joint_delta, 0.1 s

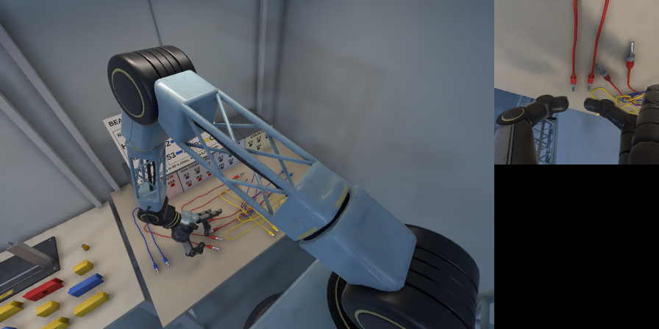R joints -12 68 10 101 145 -44 -74, 540 109 71, -34 -36 -87, 58 -81 11, 24, tips 0 -25 158, 30 122 159, 0 22 160, -30 122 159. Torso joints 814. Camera 142 217 952, 51 -42 -75, -64 -77 0

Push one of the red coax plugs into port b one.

R496578515410490396512501t500500500i500503497m500500500r500503497
